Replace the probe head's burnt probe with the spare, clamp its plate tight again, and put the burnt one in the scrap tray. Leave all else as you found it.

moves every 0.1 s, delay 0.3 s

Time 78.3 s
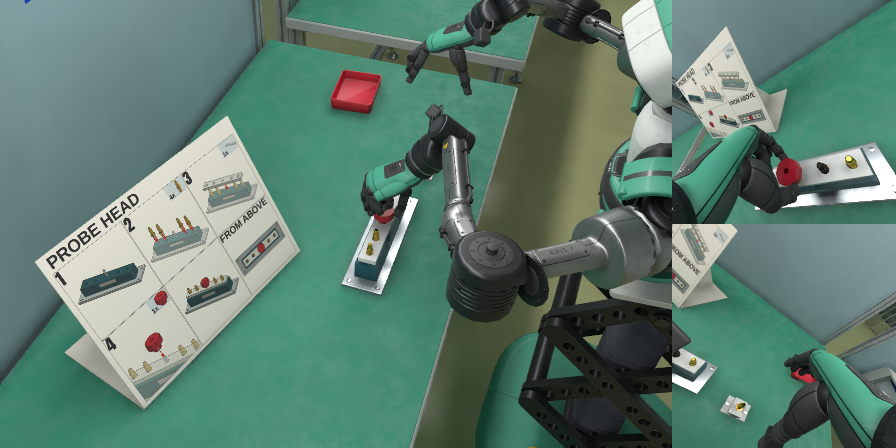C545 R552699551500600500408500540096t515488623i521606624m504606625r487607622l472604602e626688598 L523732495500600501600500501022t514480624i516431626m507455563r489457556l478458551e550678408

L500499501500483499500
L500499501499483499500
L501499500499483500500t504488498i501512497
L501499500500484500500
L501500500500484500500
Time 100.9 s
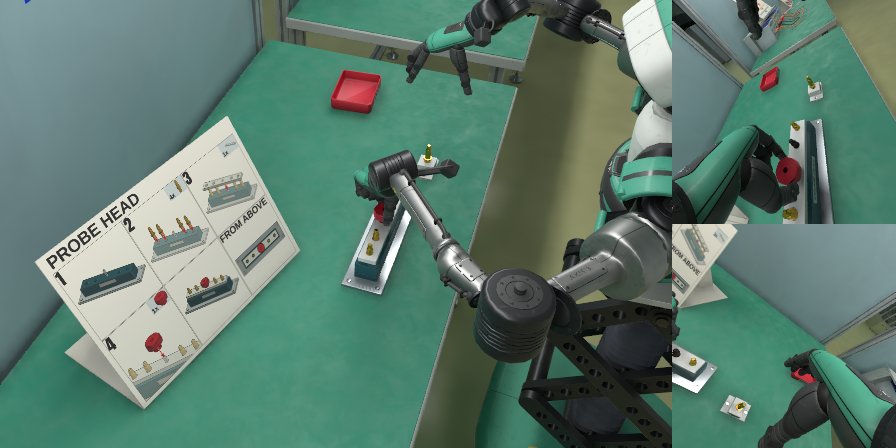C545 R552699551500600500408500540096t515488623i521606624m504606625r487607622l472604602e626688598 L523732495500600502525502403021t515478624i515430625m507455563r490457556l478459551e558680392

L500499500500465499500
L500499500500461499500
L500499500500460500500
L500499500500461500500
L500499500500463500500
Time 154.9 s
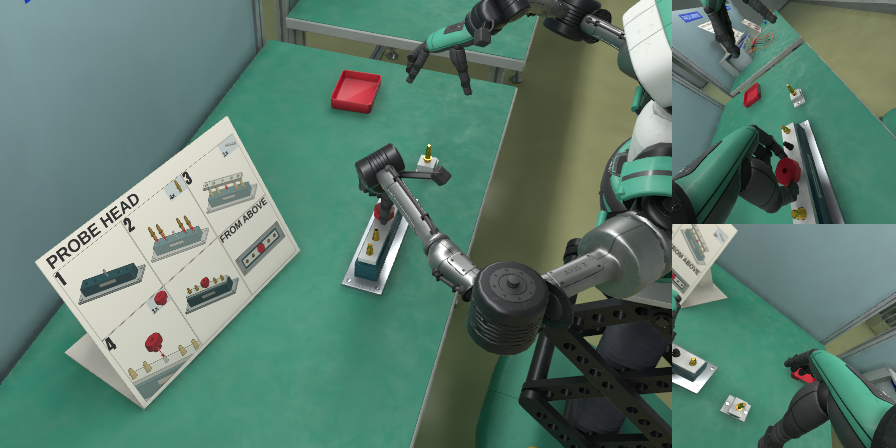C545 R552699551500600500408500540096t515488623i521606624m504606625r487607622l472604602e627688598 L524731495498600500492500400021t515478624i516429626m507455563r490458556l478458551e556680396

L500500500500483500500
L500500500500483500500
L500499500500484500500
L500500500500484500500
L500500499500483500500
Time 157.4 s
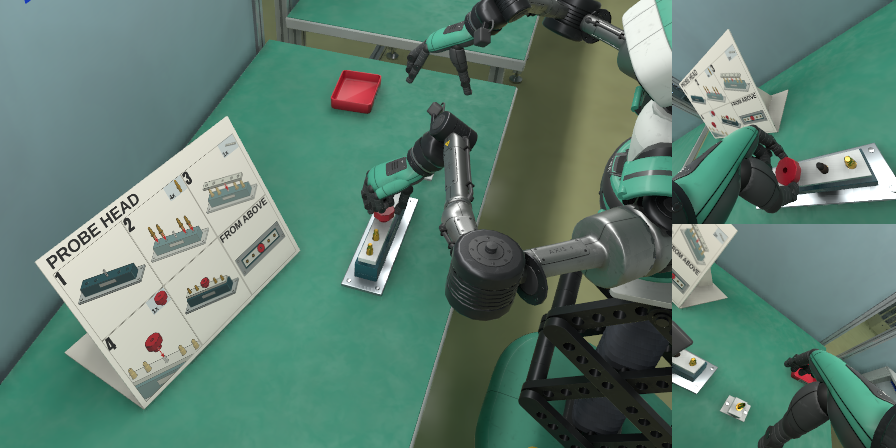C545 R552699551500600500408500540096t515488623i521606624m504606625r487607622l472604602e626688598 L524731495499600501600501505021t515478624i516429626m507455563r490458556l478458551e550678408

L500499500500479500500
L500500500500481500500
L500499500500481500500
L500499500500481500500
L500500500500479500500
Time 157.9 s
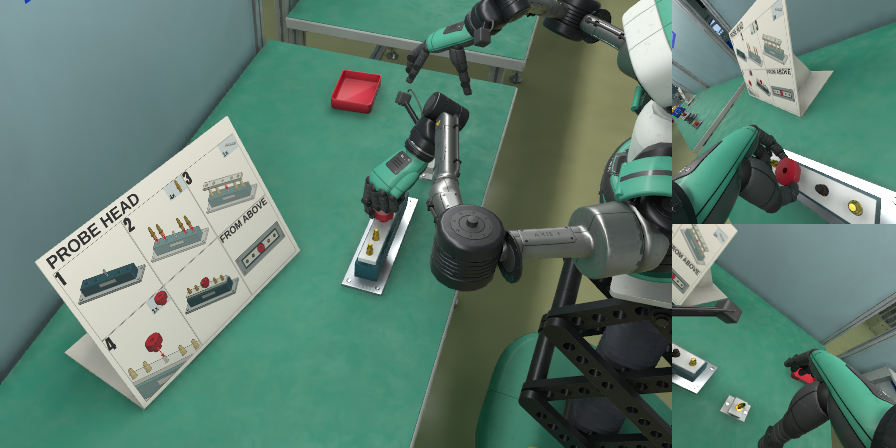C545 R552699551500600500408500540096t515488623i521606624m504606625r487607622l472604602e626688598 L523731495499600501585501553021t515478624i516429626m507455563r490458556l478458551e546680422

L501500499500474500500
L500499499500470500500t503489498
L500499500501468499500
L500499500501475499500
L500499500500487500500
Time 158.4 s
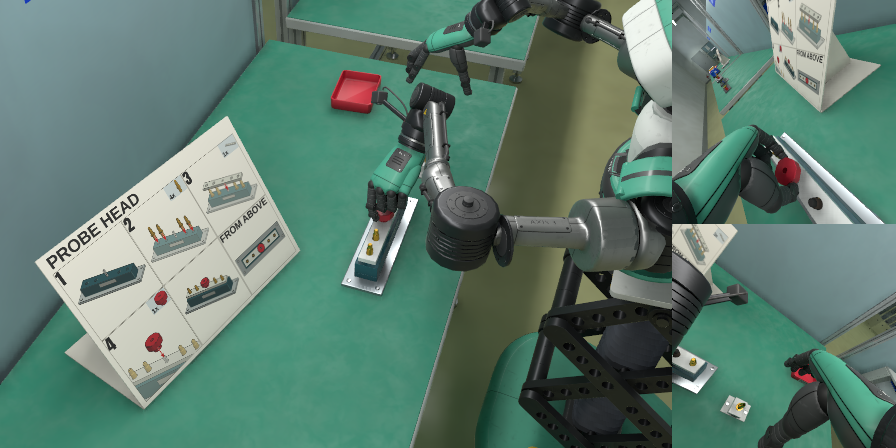C545 R552699551500600500408500540096t515488623i521606624m504606625r487607622l472604602e627688598 L523731495498600500553501585021t515478624i516429626m507455563r490458556l478458551e546676433

hold
hold
hold
hold
Le501494500
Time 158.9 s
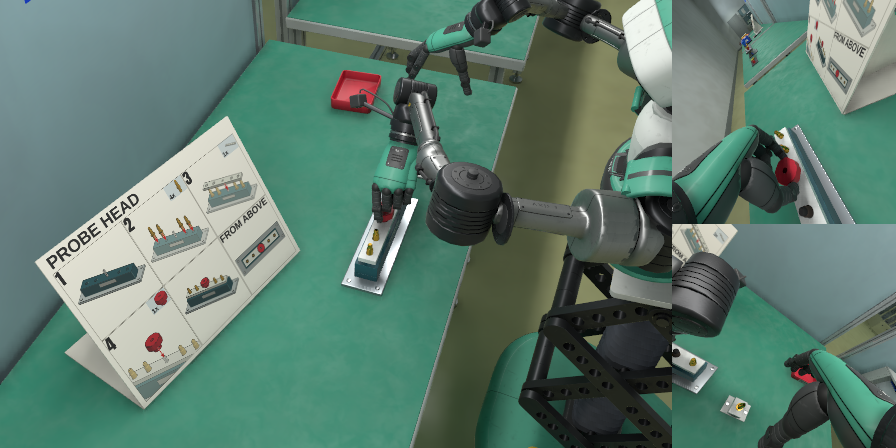C545 R552699551500600500408500540096t515488623i521606624m504606625r487607622l472604602e627688598 L523731495498600500533500594021t515478624i516429626m507455563r490458556l478458551e546672437

L501498500
hold
L500500500
hold
hold
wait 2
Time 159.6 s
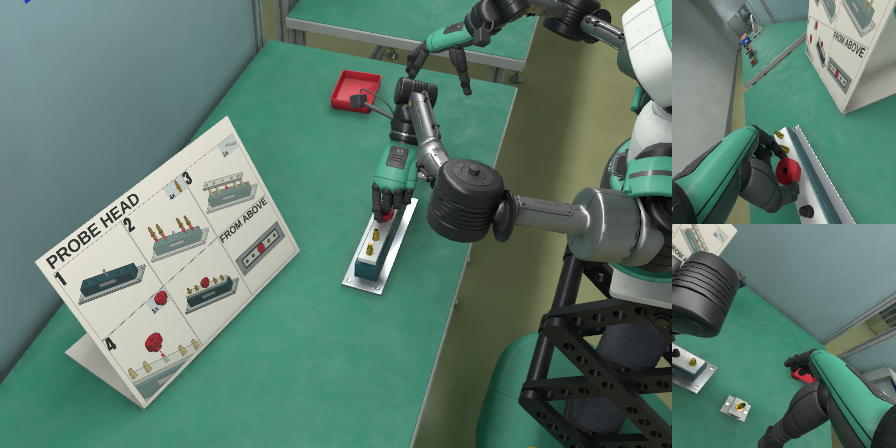C545 R552699551500600500408500540096t515488623i521606624m504606625r487607622l472604602e626688598 L523731495498600500533500594021t516478624i516429626m507455563r490458556l478458551e546671437

hold
hold
hold
hold
Lt500489498
hold
hold
L501499500
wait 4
Lt500493499i500508498
Lt500498500i500502500
Lt500501500i500499500
Lt500501500i500499500
Lt500502500i500498500
Lt500503500i500498500
Lt500505500i500495500m500501503r500501502l500501501
Lt500503500m500501506r501503503l500500503
Lr500501506l500501503
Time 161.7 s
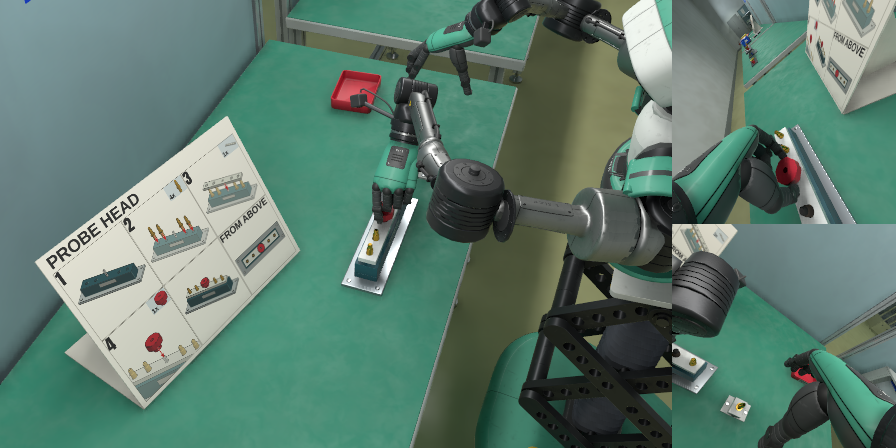C545 R552699551500600500408500540096t515488623i521606624m504606625r487607622l472604602e627688598 L524731495498600500533500594025t515480624i515426626m507455563r490458556l478458551e546671437

Lm500500506r500501504l501502506
Lm500500505r500500503
Lm500501505r500500502l500500503
Li500501500r500500502l500500502
Lr500500502
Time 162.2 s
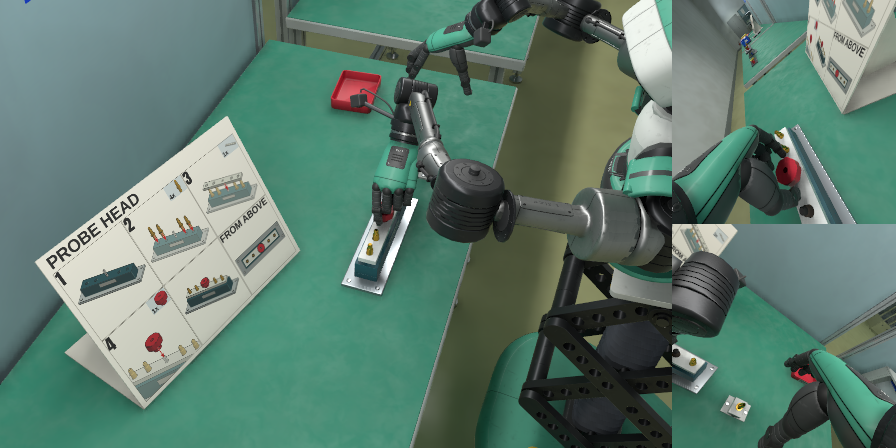C545 R552699551500600500408500540096t515488623i521606624m504606625r487607622l472604602e627688598 L524731495498600500533500594030t515484624i515422626m507456571r490460562l478461557e546671437

Lr500500502
Lr500500502
hold
L500500500500509500500
L500500500500522500500
L500500499499531500500
L501499499499533501500
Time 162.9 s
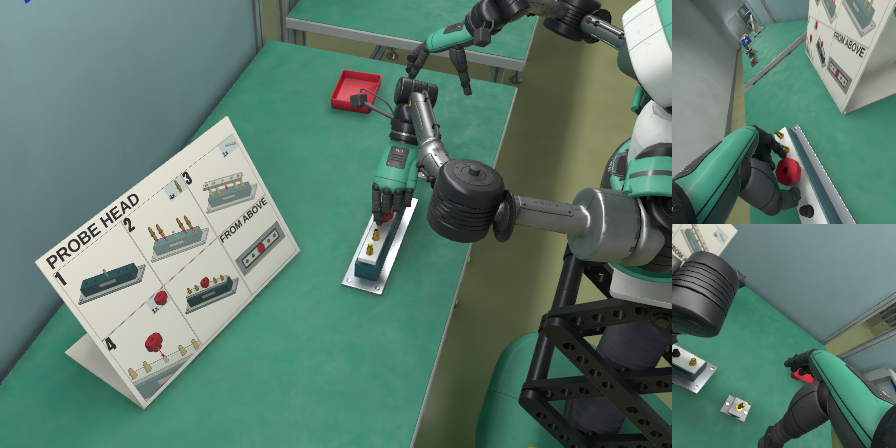C545 R552699551500600500408500540096t515488623i521606624m504606625r487607622l472604602e627688598 L524731495498600500534500594030t515484624i515423626m507457574r490460566l478461559e546671437

L501499499500533501500
L501499500500534500500
L500500500500534500500
L500500500500533500500
L500500499500533500500
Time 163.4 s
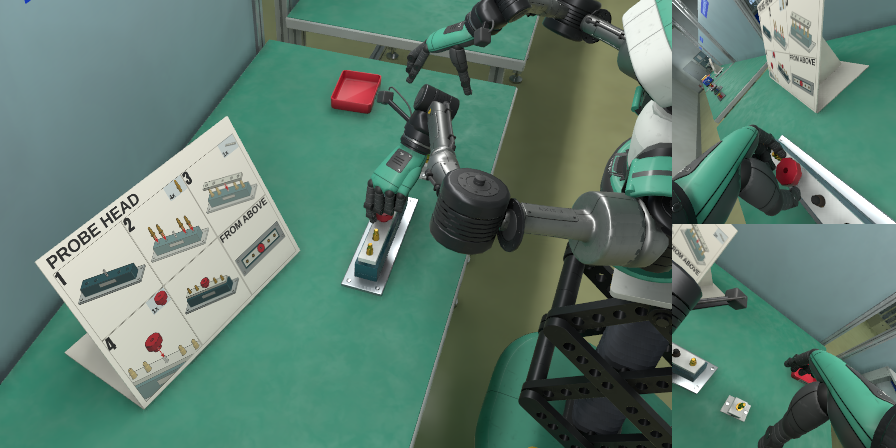C545 R552699551500600500408500540096t515488623i521606624m504606625r487607622l472604602e627688598 L524731495498600500577501564030t515484624i515423626m507457574r490460566l478461559e547668426

L501499499499533500500
L501499499499533500500
L500500500500533500500
L500500500501534500500
L500500500500534500500
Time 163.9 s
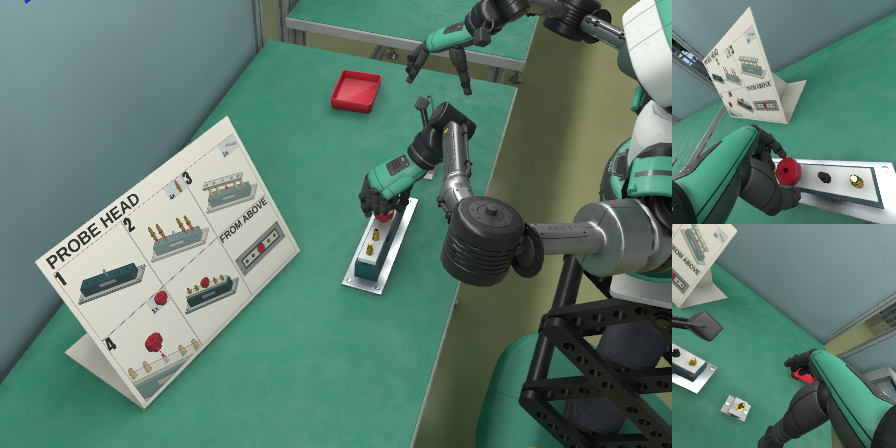C545 R552699551500600500408500540096t515488623i521606624m504606625r487607622l472604602e627688598 L524731495499600500599501517030t515484624i515423626m507457574r490460566l478461559e549669414

L500499500500533500500
L500499499500533500500
L500500499500533500500
L500500499500534500500
L500500500500533500500
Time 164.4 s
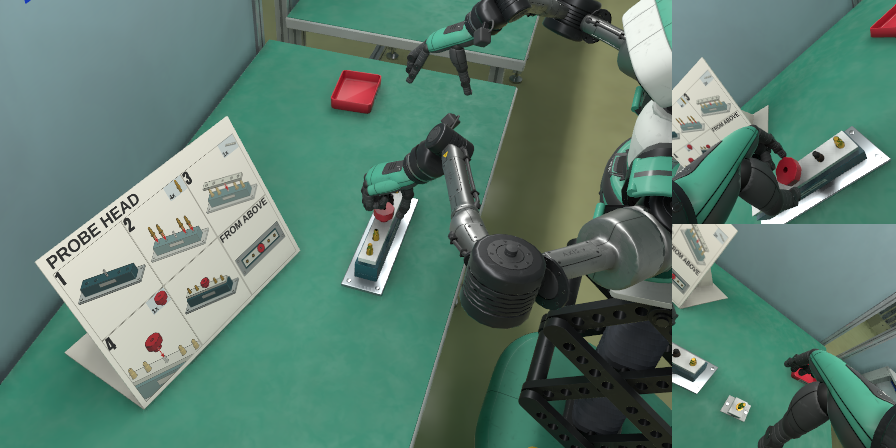C545 R552699551500600500408500540096t515488623i521606624m504606625r487607622l472604602e627688598 L524731495499600500589501455030t515484624i515423626m507457574r490460566l478461559e556673397

L500499500500531500500
L499500500500530500500
L499500500500531500500
L500500500500531500500
L500499500500531500500
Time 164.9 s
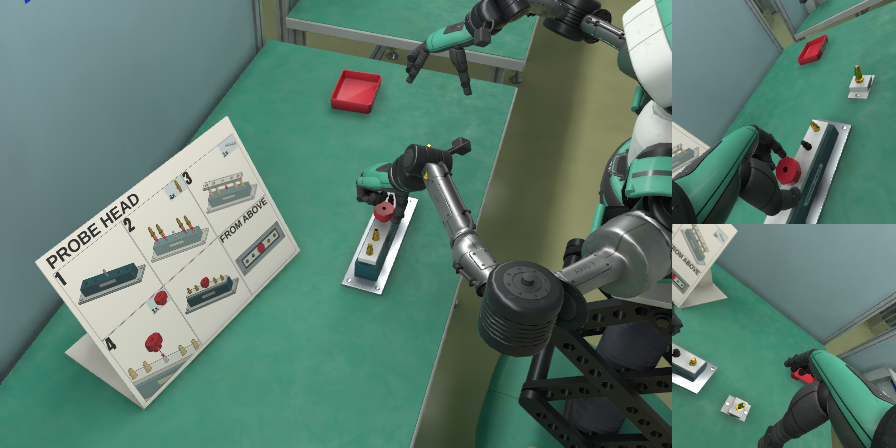C545 R552699551500600500408500540096t515488623i521606624m504606625r487607622l472604602e627688598 L524731495498600500556501417030t515484624i515423626m507457574r490460566l478461559e559675392

L500500500500531500500
L500500500500532500500
L500500500499533500500
L501500500499531500500
L501499500500520500500
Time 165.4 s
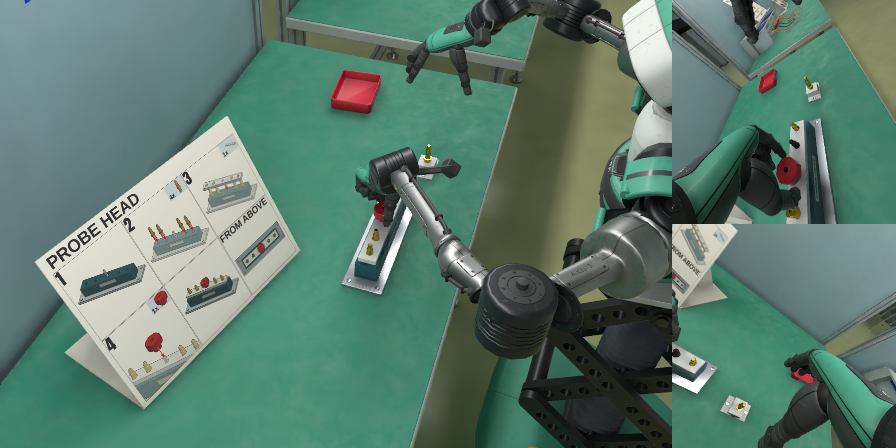C545 R552699551500600500408500540096t515488623i521606624m504606625r487607622l472604602e627688598 L523731495498600501501501400030t515484624i515423626m507457574r490460566l478461559e556679395

hold
hold
L500500500
hold
hold
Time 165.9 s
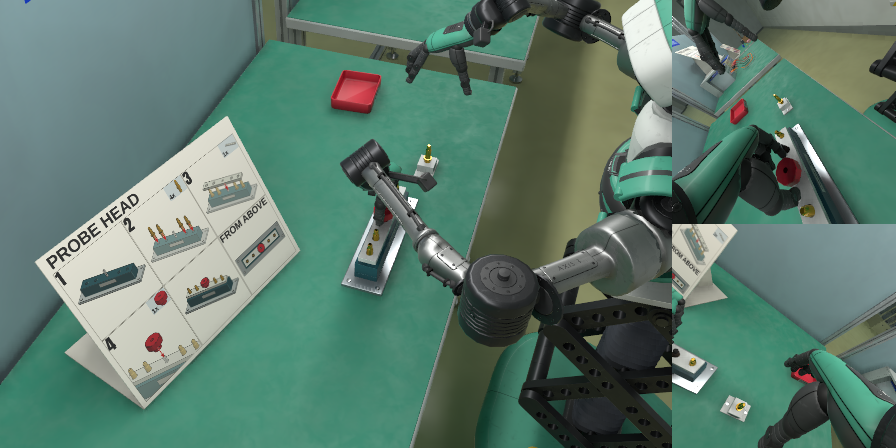C545 R552699551500600500408500540096t515488623i521606624m504606625r487607622l472604602e626688598 L524731495499600501466500406030t515484624i515423626m507457574r490460566l478461559e554681400

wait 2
Lt500497500i500505499
Lt500495500i500506499
Lt500495500i500506500
Lt500496500i500504500
Lt500496500i500499500
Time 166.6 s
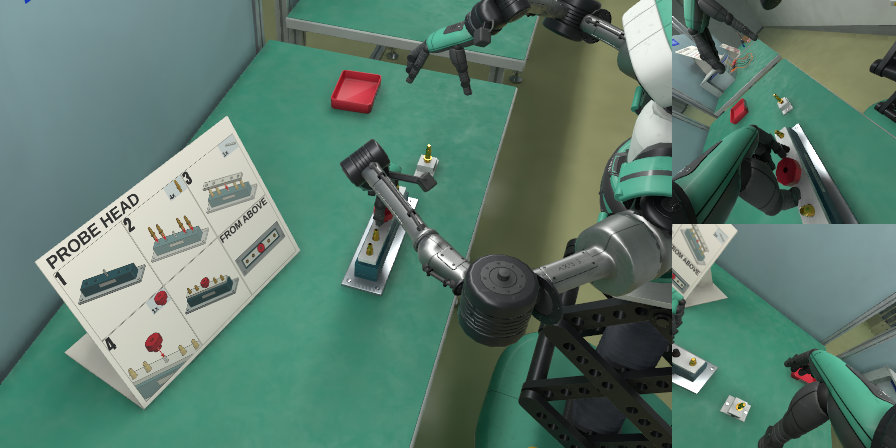C545 R552699551500600500408500540096t515488623i521606624m504606625r487607622l472604602e627688598 L524731495498600501467500406028t515483624i515424626m507457574r490460566l478461559e554681400

Lt500498499i500503499
Lt501494499i501508499m500500498r500500498l501500499
Lt501490498i502512498m500500497r500500497l501500497
Lt501490498m500500497r500500497
Lt501489498i501512497m500500497r500500497l501500497
Lm500500497r500500497
Lm500500497r500500497l500500498
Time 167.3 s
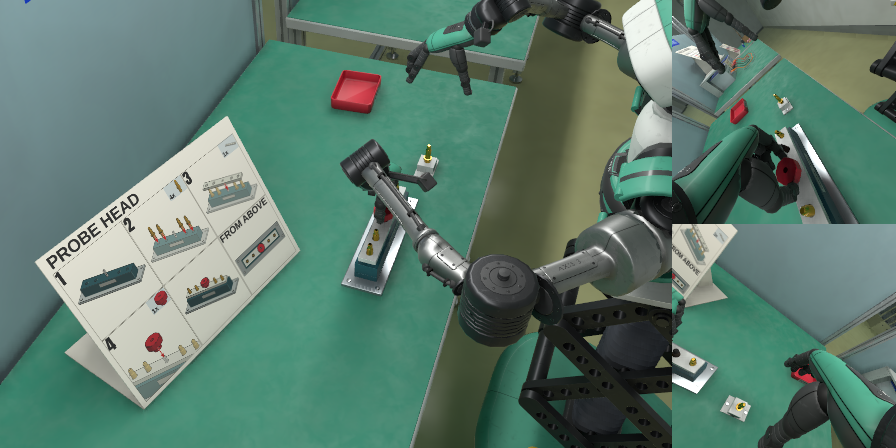C545 R552699551500600500408500540096t515488623i521606624m504606625r487607622l472604602e627688598 L524731495498600501467500406021t515478624i516429625m507457572r490460564l479460558e554681400

Lm500500497r500500497l500500498
hold
Lm500500497r500499498l500499498
hold
hold
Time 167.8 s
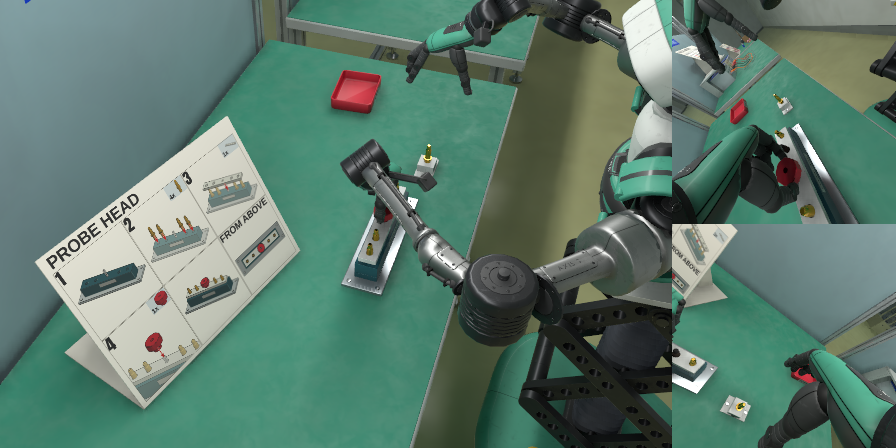C545 R552699551500600500408500540096t515488623i521606624m504606625r487607622l472604602e627688598 L524731495499600501467500406020t515478624i515429625m507457567r490460559l479460554e554681400

L500500500500496500500m500499498r500499498l500499499
L500500499500483500500
L500500499500469500500
L500499499501461500500m500499499r499498499
L500499500501463500500
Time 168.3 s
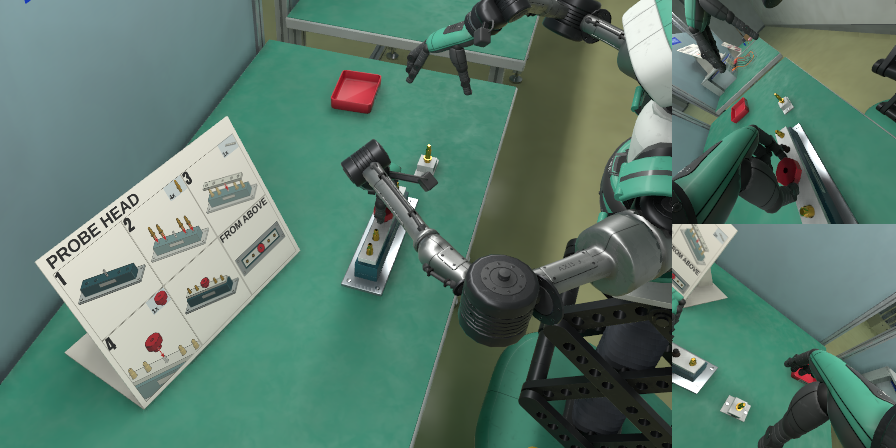C545 R552699551500600500408500540096t515488623i521606624m504606625r487607622l472604602e627688598 L524731495499600501470500405021t515478624i515430625m507456564r490459557l478459552e554681399

L500499500501468500500
L500500500501471500500
L500499500501472500500
L500500499500470500500
L500500499500465500500
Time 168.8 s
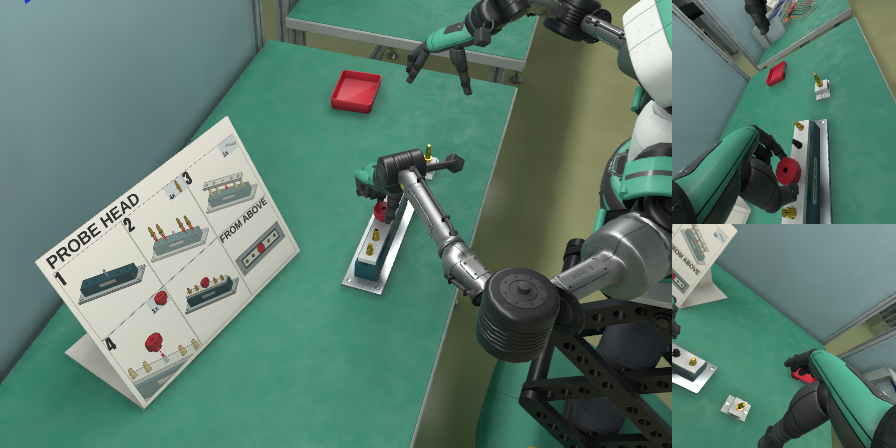C545 R552699551500600500408500540096t515488623i521606624m504606625r487607622l472604602e627688598 L524731495499600501533501406021t515478624i515429625m507455562r490457556l478458551e558678392

L500500500500460500500
L500499500501459500500
L500499500501460500500
L500499500501462500500
L500499500500463500500
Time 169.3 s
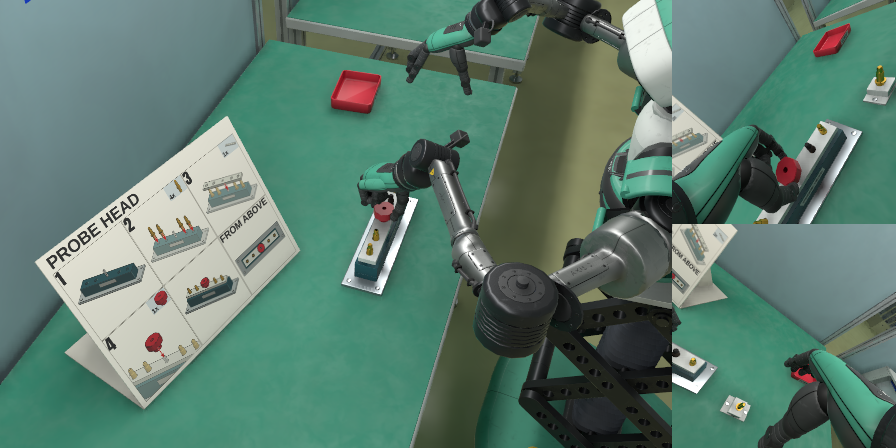C545 R552699551500600500408500540096t515488623i521606624m504606625r487607622l472604602e627688598 L524731495499600500577501436021t515478624i515429625m507455562r490457556l478458551e557678393

L500500500500463500500
L500500501500463500500
L500499500500462500500
L500499500500463500500
L501500500500467500500
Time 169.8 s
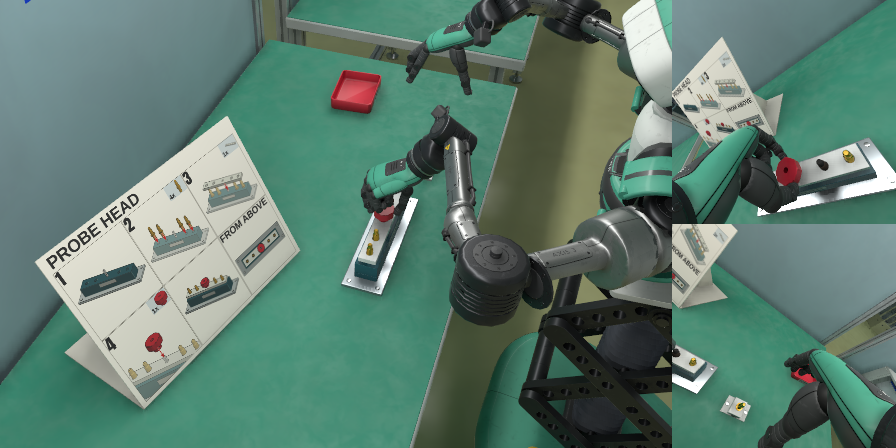C545 R552699551500600500408500540096t515488623i521606624m504606625r487607622l472604602e626688598 L524731495499600501600501496021t515478624i515429625m507455562r490457556l478458551e551677406

L501500500500472500500
L501500500500474500500
L501500500500474500500
L501500500500474500500
L501500500500472499500
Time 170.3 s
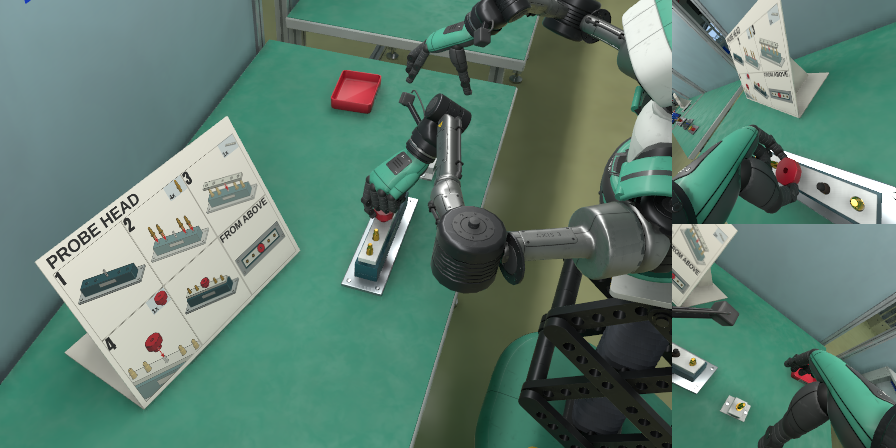C545 R552699551500600500408500540096t515488623i521606624m504606625r487607622l472604602e626688598 L524731495498600501584501554021t515478624i515429625m507455562r490457556l478458551e546679423

L500499500500469499500
L500499500500468500500
L500499500500471500500
L500499500500482500500
hold
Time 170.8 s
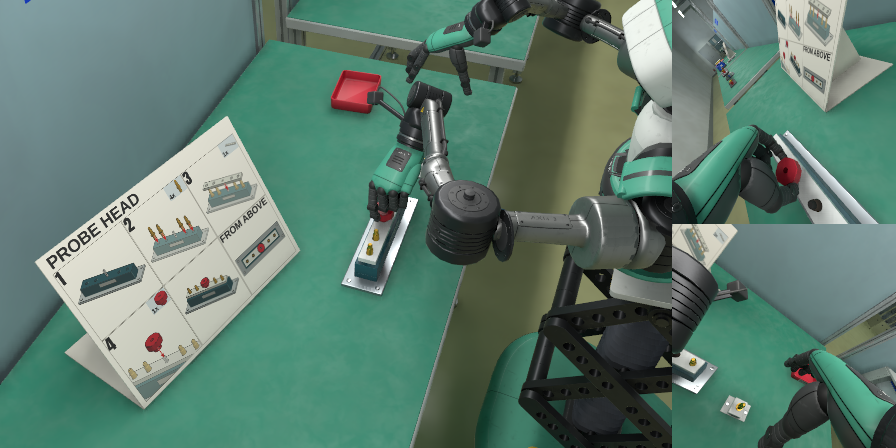C545 R552699551500600500408500540096t515488623i521606624m504606625r487607622l472604602e626688598 L524731495498600500547500588021t515478624i515429625m507455562r490457556l478458551e546674434

hold
L500499500500500500500
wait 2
L501498500e501494500
Le501493502
hold
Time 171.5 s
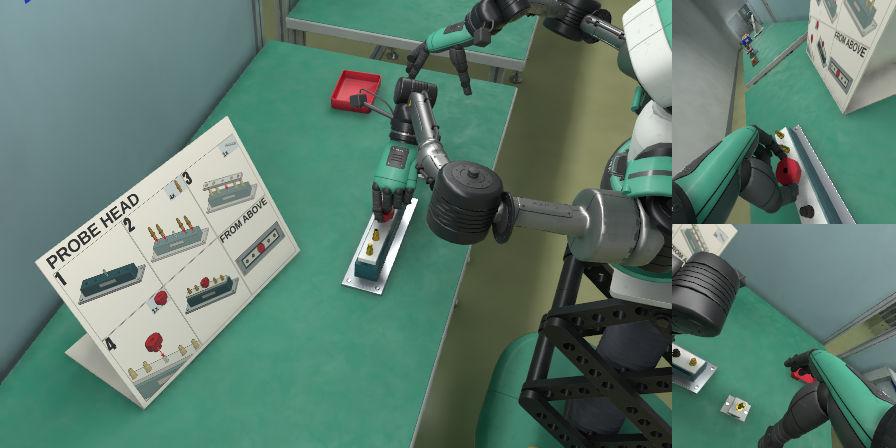C545 R552699551500600500408500540096t515488623i521606624m504606625r487607622l472604602e627688598 L524731495498600500533501595021t514478624i515429625m507455562r490457556l478458551e546672437

L500499500
hold
hold
hold
hold
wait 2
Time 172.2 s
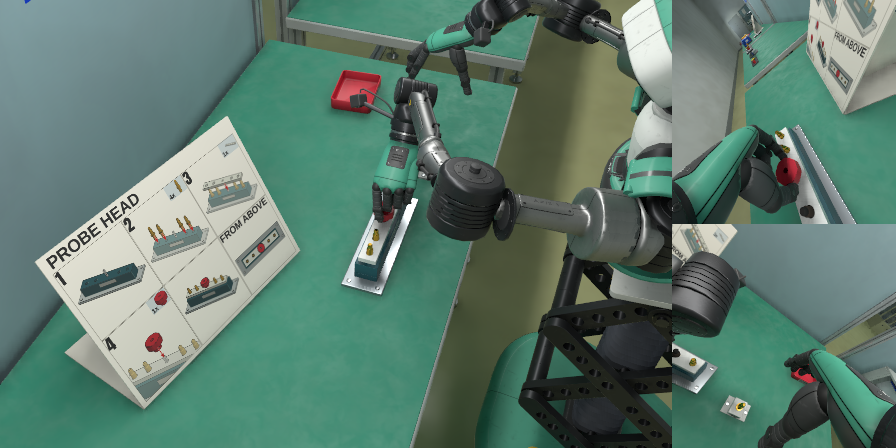C545 R552699551500600500408500540096t515488623i521606624m504606625r487607622l472604602e626688598 L524731495498600500533500594021t515478624i515429625m507455562r490457556l478458551e546670437

Lt503489498i501511498
hold
Lt501489498
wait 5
L501500500
hold
hold
Lt501491498i501509498
Lt500497500i500504500
Lt500501500i500499500
Lt500501500i500499500
Lt500502500i500498500
Lt500502500i500498500
Lt500504500i500496500
Lm500501502r500501502l500501502
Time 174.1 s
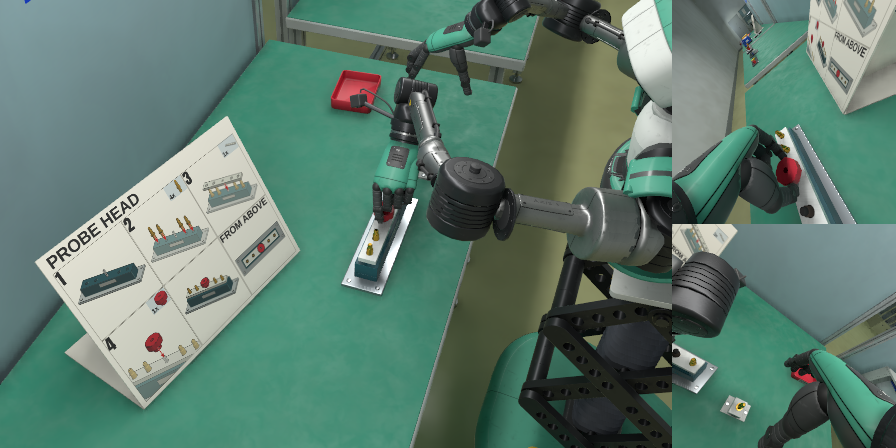C545 R552699551500600500408500540096t515488623i521606624m504606625r487607622l472604602e626688598 L524731495498600500533501595024t515480624i515427625m507455562r490457556l478458551e546670437

Lm500501507r500502504
Li500499500m500501508r500501503l501502505
Lm500501507r500501506l500501504
Lm500500505l500500503
Lr500501505l500500503
Lr500500502
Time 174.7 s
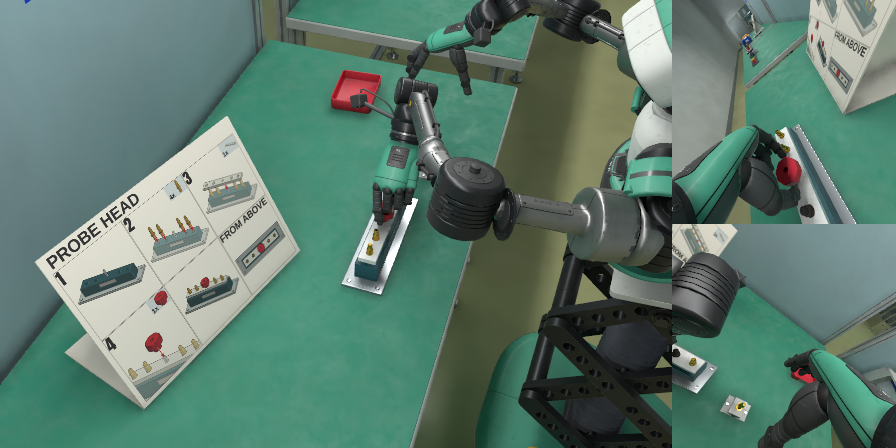C545 R552699551500600500408500540096t515488623i521606624m504606625r487607622l472604602e626688598 L524731495498600500533501595029t515484624i515423625m507456569r490459559l478460554e546670437

Lr500500502
Ll501500501
L500499500500506500500m500500501
L500500500500518500500
L500500499500528500500
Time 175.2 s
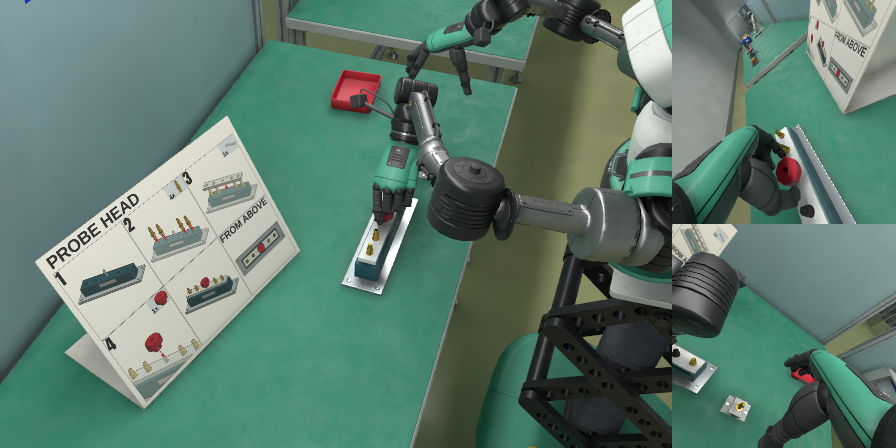C545 R552699551500600500408500540096t515488623i521606624m504606625r487607622l472604602e626688598 L524731495498600500533501595030t515484624i515423625m507456574r490460566l478461559e546670437

L500500499499533500500
L500499500499534501500
L500499501500534501500
L501499500500533500500
L501500499500533500500
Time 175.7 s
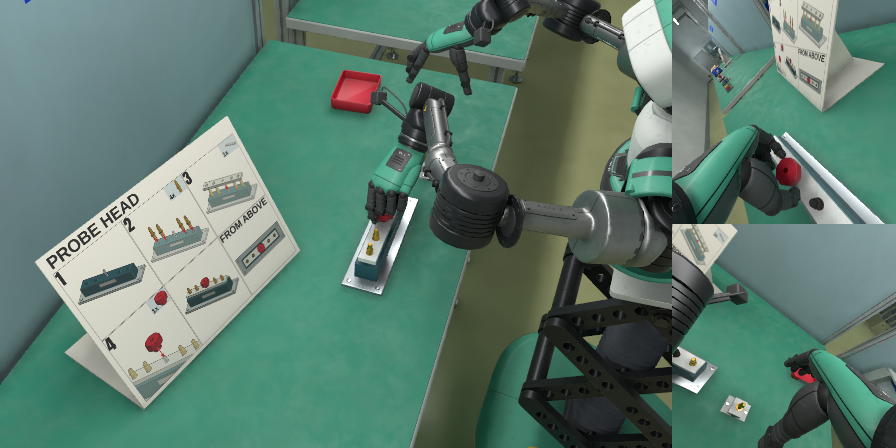C545 R552699551500600500408500540096t515488623i521606624m504606625r487607622l472604602e626688598 L523731495498600500570501571030t515484624i515423625m507456574r490460566l479461559e547668430

L501500499500533500500
L500499500500533500500
L500499500500533500500
L500500500500534500500
L500500499500534500500
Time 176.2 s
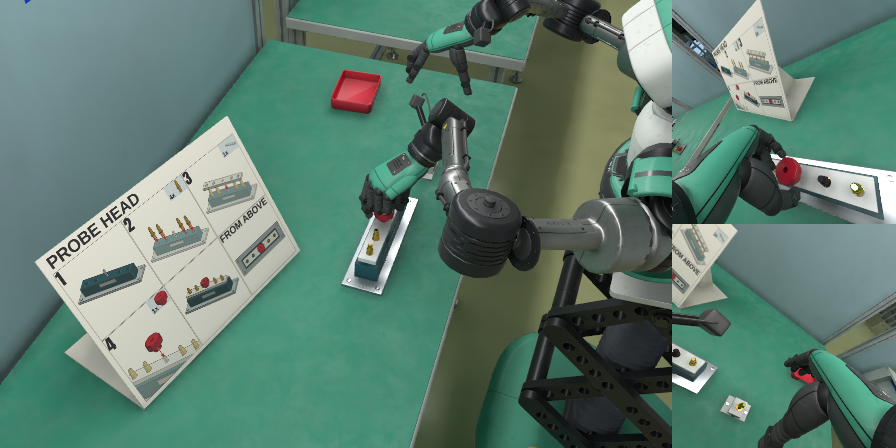C545 R552699551500600500408500540096t515488623i521606624m504606625r487607622l472604602e626688598 L524731495498600500596502527030t515484624i515423625m507456574r490460566l479461559e548668418

L500500499500533500500
L500500499500533500500
L501500500500533500500
L501499500500533500500
L500499500500533500500
